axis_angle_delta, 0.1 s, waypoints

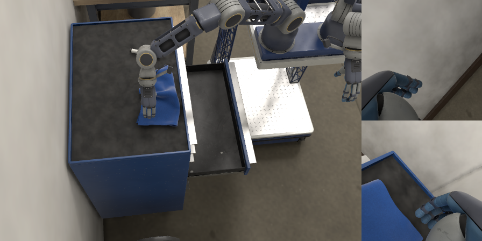R 521 -714 456, -1 0 -100, 100 -8 -1, 43, tips 13 12 104, 18 67 106, 4 67 105, -10 67 102. L 617 -73 663, 0 0 -100, -100 0 0, 81, tips 13 10 103, 18 -89 104, 3 -89 105, -11 -90 102. Camera 1254 -731 1745, -46 8 -88, 12 99 3

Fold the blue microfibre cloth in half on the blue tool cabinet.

right position: -0.1 -0.1 -1.0; rotation: 0.47 0.11 0.88 0.2; thumb: 0.0 -0.1 0.0; middle: 0.0 0.0 0.0; ring: 0.0 0.0 0.0
left position: 0.0 0.0 0.0; rotation: -0.57 -0.81 -0.13 0.1
